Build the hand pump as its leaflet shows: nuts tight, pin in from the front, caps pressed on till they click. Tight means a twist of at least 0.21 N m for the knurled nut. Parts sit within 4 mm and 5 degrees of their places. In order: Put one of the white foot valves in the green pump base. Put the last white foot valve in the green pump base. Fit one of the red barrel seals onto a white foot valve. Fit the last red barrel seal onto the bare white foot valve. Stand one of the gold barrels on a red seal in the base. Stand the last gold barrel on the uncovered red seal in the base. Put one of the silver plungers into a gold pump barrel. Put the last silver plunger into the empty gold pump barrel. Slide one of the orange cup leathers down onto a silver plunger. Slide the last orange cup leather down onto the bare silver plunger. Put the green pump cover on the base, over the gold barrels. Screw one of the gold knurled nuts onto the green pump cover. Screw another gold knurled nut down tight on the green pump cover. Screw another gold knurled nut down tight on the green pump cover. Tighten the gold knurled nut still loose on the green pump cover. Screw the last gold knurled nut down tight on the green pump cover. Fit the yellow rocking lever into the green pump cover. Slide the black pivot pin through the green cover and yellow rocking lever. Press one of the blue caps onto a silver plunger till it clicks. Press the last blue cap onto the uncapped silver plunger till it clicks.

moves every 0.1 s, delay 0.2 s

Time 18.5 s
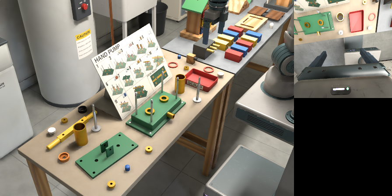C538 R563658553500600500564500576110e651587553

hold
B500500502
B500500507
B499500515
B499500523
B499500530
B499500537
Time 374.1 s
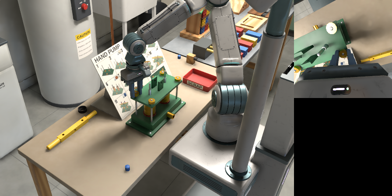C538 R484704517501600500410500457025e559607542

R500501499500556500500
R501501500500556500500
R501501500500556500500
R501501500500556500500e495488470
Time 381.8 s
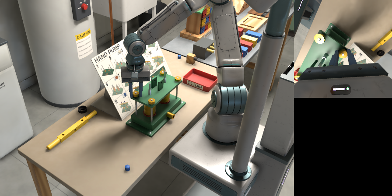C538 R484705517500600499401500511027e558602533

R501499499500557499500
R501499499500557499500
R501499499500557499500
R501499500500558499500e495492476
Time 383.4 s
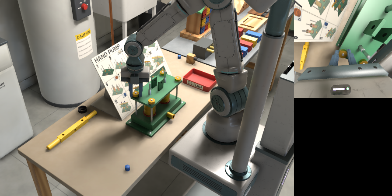C538 R484705517500600501597500474026e551591503

R500499498500557500500
R500499499500557500500
R501499499500557500504
R501499500500554500500
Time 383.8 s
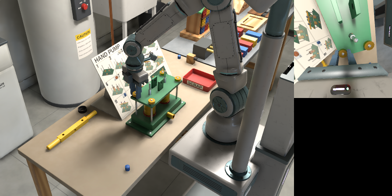C538 R484705517501600500537500407025e550591500

R501499500500535500500
hold
R501499499500502500500
hold
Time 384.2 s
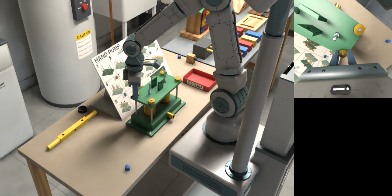C538 R484705517501600500497500400025e550591499

hold
hold
R501499499500499500514
R501499499500499500509
hold
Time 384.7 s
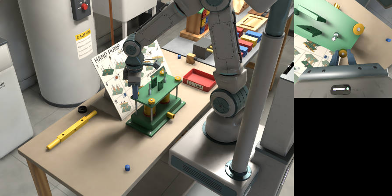C538 R484705517501600500496500400031e550591499

hold
R500500501500487500500
R501500501500466500500e503500505
R501500500500449500500
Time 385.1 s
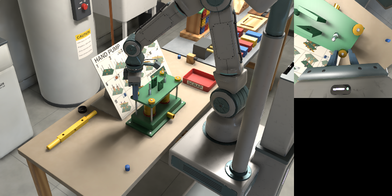C538 R484705517501600500503500400034e550591499

R500500500500443500500
R500500500500443500500
R500500500500443500500
R500500500500443500500
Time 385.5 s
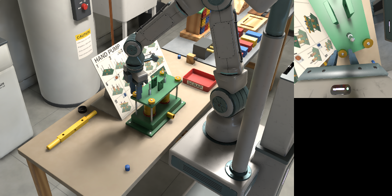C538 R484705517500600500578500437034e551591501

R500500500500443500500e503501509
R500500500500443500500
R500500501500443500500
R500500500500442500500
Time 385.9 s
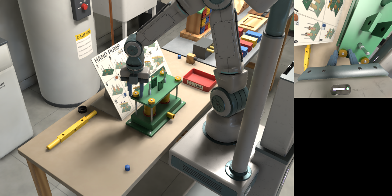C538 R484705517500600501600500504034e552591504

R500500499500442500500
R500500499500443500500
R500500499500443500500e503503514
R500500500500443499500
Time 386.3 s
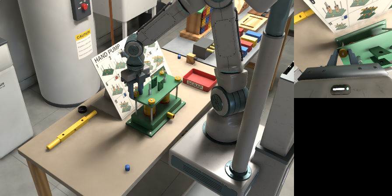C538 R484705517499600501565500576034e553591506

R500500501500443499500
R500500500500443500500
R500500500500443500500e506507521
R501500500500443500500
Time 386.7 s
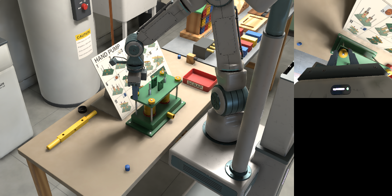C538 R484705517500600500478500598034e554593513

R500500500500443500500
R501500500500443500500
R500501500500443500500e505515534
R500501500500443500500
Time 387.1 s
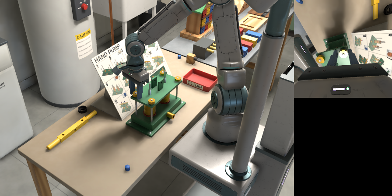C538 R484705517500600500413500550034e557597523

R500501500500443500500
R501500500500443500500
R500500500500443500500
R500500501500443500500
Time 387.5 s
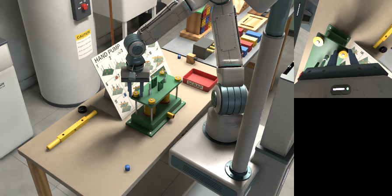C538 R484705517500600500404500470034e559605538

R500500500500443500500
R500500500500455500500e499524526
R500500500500477500500
hold
